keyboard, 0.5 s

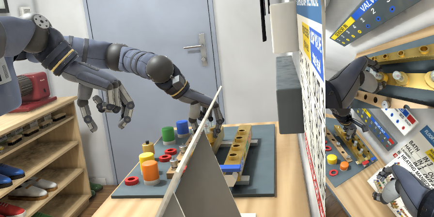R -137 185 791, 0 100 1, 100 0 8, 40, tips 15 19 124, 24 74 125, 7 74 125, -10 40 66, -22 39 59. L 80 319 1077, 0 100 0, -97 0 -23, 24, tips 16 -26 125, 24 -65 125, 6 -66 125, -10 -40 62, -21 -39 55. Base. Camera 399, -3 21 98, 99 14 0

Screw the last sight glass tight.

L> a1 f1 e51 x15 thumb -1 0 0 ring 0 -1 -3 little -1 -1 -3
